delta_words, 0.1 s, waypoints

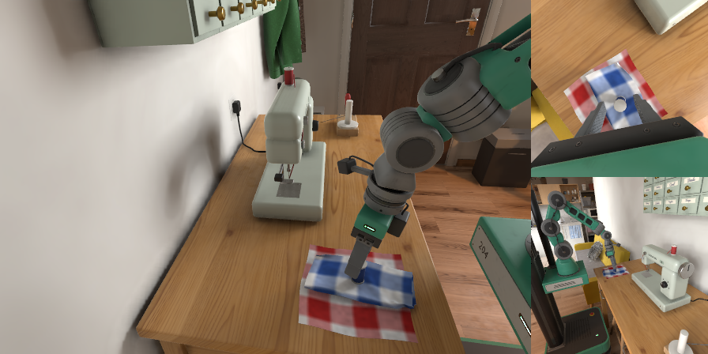R 151 450 417, -15 98 9, 55 0 84, 60. Camera 511, -3 52 85, 100 6 0

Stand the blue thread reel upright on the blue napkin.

R right 3 up 29 near 2 ccw 1 tipright 1
